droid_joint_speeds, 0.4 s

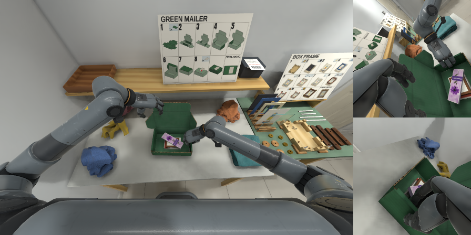R joints 17 48 -48 114 67 -55 -53, 429 -84 58, 14 2 -99, -12 99 0, 6, tips 17 35 123, 24 57 125, 6 56 124, -13 53 121. L joints 18 56 -23 137 63 -70 -14, 473 117 283, 21 2 -98, -34 94 -5, 60, tips 17 -8 124, 27 -85 125, 6 -85 125, -16 -85 121. Torso joints 768. Base. Head 0 53. Camera 124 0 714, 60 0 -80, 0 -100 0

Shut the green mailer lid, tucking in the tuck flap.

[0.00, 0.00, 0.00, 0.00, 0.00, 0.00, 0.00, 1.00, -0.002, 0.000, -0.001, 0.000, 0.000, 0.000, 0.000, 0.000, 0.000, 0.000, 0.003, 0.000, -0.03, -0.17, -0.08, 0.11, -0.65, -0.11, 0.81, 0.43, -0.001, -0.009, 0.000, 0.000, 0.005, 0.000, 0.000, 0.003, 0.000, 0.000, 0.009, 0.000, 0.001, 0.000, 0.000, 0.000, 0.00, 0.00]
